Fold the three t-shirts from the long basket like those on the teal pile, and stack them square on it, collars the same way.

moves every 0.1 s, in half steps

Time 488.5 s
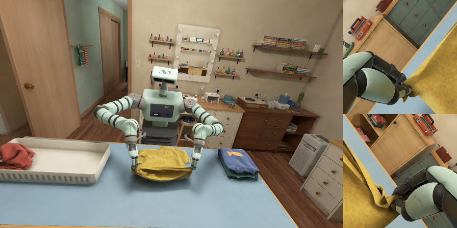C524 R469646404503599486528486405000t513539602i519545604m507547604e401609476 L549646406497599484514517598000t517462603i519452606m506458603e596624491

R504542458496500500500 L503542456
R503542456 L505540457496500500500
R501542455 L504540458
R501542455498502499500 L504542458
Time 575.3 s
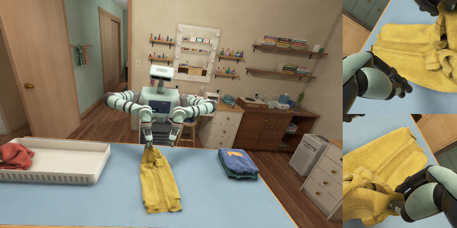C524 R480642450490597522534524409000t515538602i518551605m502548604e409591493 L520642450504598522523478595000t511453601i518462604m503459605e580590507

Lt503491495i498509496
Lt504489494i499510495m501507496
Lt505485491i499512493m501508495
Lt501508503i500497501m501500500
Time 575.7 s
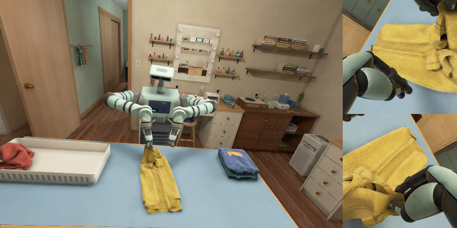C524 R480642450490597522534524409000t515538602i518551605m502548604e409591493 L520642450504598522523478595000t511453600i517464603m502460604e580590507

Lt504487493i499510495m502507496
Lt505484491i498512494m502507496
Lt505480487i498516491m501510494
Lt504485491i499512493m500508495
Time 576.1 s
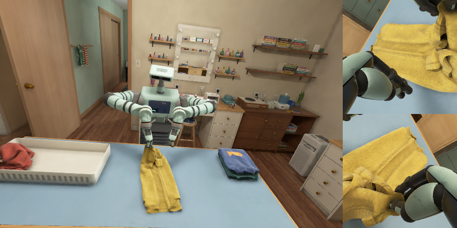C524 R480642450490597522534524409000t515538602i518551605m502548604e409591493 L520642450504598522523478595000t511452600i517465603m502460604e580590507

Lt502508503i500496501m501500500
Lt504491495i499507496m502505497
Lt506483489i498514492m502508495
Lt507475483i498519489m502511493
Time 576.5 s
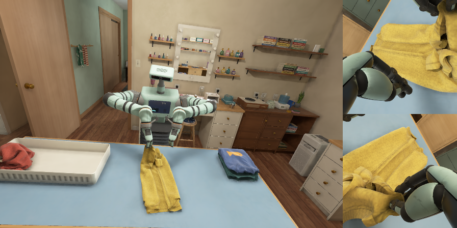C524 R480642450490597522534524409000t515538602i518551605m502548604e409591493 L520642450504598522523478595000t513452600i517464603m505460604e580590507

Lt506474480i497519487m500512492
L499498508498504499500t504480486i497515491m500509495
L496502516496508500500t503494497i499504498m500504498
L494504521493510501500t502515505i501490503m500494501
